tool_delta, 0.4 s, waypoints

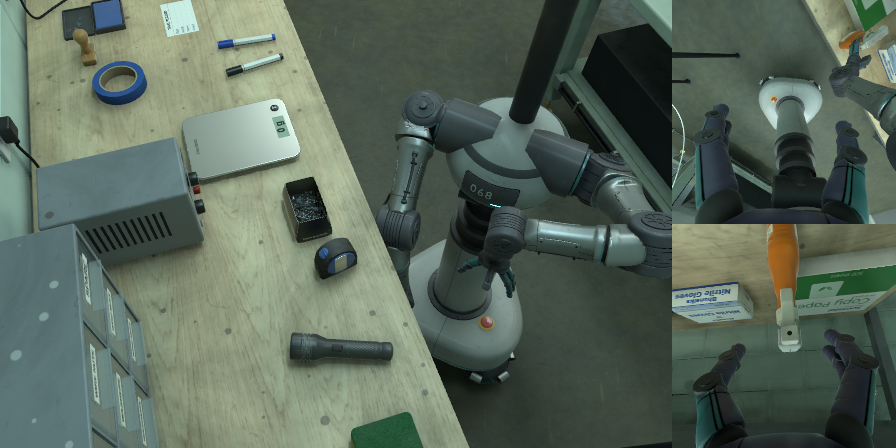R 12 1363 593, -71 68 -19, 26 0 -97, 64, tips 0 -38 96, 8 38 97, -8 38 97. L 274 1007 539, 0 100 0, -88 0 47, 83, tips 0 50 96, 8 -49 97, -8 -49 97. Camera 1839, -1 83 55, 100 1 0

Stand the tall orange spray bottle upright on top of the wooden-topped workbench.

R482501546498501498487t500504500i500491500m500491500 L500500500
